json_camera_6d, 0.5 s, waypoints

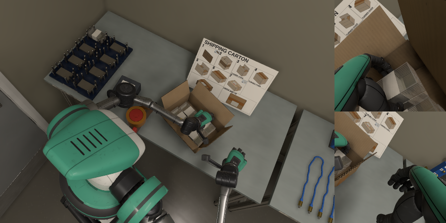R 263 211 1099, 1 31 95, 63 -74 24, 62, tips 15 8 125, 21 86 125, 4 86 126, -13 86 122, -27 88 109. L 198 67 1345, 8 29 95, -76 64 -13, 59, tips 15 -9 124, 24 -83 125, 6 -83 125, -10 -42 56, -22 -42 51. Base. Camera 2122, 8 -42 -91
{"right": {"position": [0.263, 0.211, 1.099], "rotation": [-0.773, -0.600, 0.204, 0.634, -0.736, 0.237], "gripper": 0.062, "thumb": [0.015, 0.008, 0.125], "index": [0.021, 0.086, 0.125], "middle": [0.004, 0.086, 0.126], "ring": [-0.013, 0.086, 0.122], "little": [-0.027, 0.088, 0.109]}, "left": {"position": [0.198, 0.067, 1.345], "rotation": [0.646, 0.713, -0.273, -0.758, 0.639, -0.129], "gripper": 0.059, "thumb": [0.015, -0.009, 0.124], "index": [0.024, -0.083, 0.125], "middle": [0.006, -0.083, 0.125], "ring": [-0.010, -0.042, 0.056], "little": [-0.022, -0.042, 0.051]}, "base": [0.000, 0.000, 0.000]}

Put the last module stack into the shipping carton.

{"right": {"position": [0.263, 0.211, 1.099], "rotation": [-0.773, -0.600, 0.204, 0.634, -0.736, 0.236], "gripper": 0.063, "thumb": [0.015, 0.008, 0.125], "index": [0.021, 0.085, 0.125], "middle": [0.004, 0.086, 0.126], "ring": [-0.012, 0.086, 0.121], "little": [-0.027, 0.088, 0.109]}, "left": {"position": [0.196, 0.033, 1.277], "rotation": [0.646, 0.712, -0.273, -0.758, 0.639, -0.128], "gripper": 0.058, "thumb": [0.015, -0.010, 0.124], "index": [0.024, -0.083, 0.125], "middle": [0.007, -0.083, 0.125], "ring": [-0.010, -0.041, 0.062], "little": [-0.021, -0.040, 0.056]}, "base": [0.000, 0.000, 0.000]}
